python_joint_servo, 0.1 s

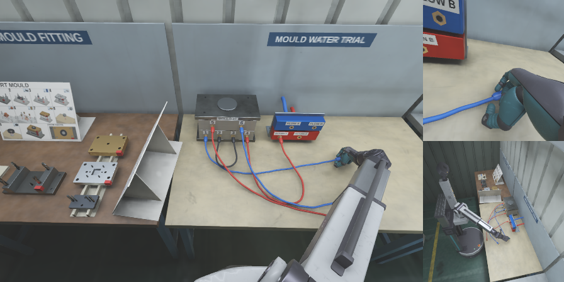R joints 44 76 181 34 -49 -23, 646 -422 4, 16 34 -93, 86 -50 -4, 15, tips 17 24 104, 17 72 105, 6 37 86, -9 32 78, -18 32 70. Torso joints 695. Base. Camera 32 172 823, 66 1 -75, 2 -100 0
arm.servo_j([0.767, 1.332, 0.181, 0.594, -0.861, -0.393])
arm.gripper.move(0.015)
arm.move_thumb(0.017, 0.024, 0.104)
arm.move_index(0.017, 0.072, 0.105)
arm.move_middle(0.006, 0.037, 0.086)
arm.move_ring(-0.009, 0.032, 0.078)
arm.move_little(-0.018, 0.032, 0.070)
torso.move(0.695)
base.move(0.000, 0.000, 0.000)

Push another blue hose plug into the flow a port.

arm.servo_j([0.801, 1.323, 0.162, 0.611, -0.880, -0.430])
arm.move_index(0.017, 0.072, 0.106)
arm.move_middle(0.006, 0.037, 0.087)
arm.move_little(-0.018, 0.032, 0.071)
